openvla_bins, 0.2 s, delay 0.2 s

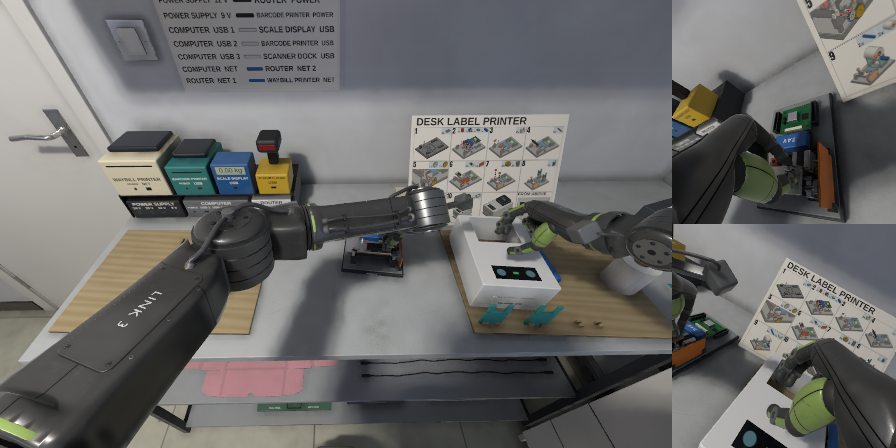R 351 31 559, -26 52 81, -8 -85 52, 29, tips 15 25 125, 23 69 125, 6 69 125, -10 40 66, -22 39 59. L 122 39 658, -1 70 72, 34 68 -65, 0, tips 16 -36 124, 17 -55 125, 7 -45 63, -11 -43 56, -22 -42 51. Base. Head 0 44. Camera 1381, 0 -72 -69

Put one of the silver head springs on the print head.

128 128 128 128 128 128 78 128 128 128 128 128 128 128 128 128 128 128 128 128 128 128 128 128 128 128 128 128 10 128 133 128 128 124 128 128 128 128 128 128 128 128 128 128 128 128 128 128 128
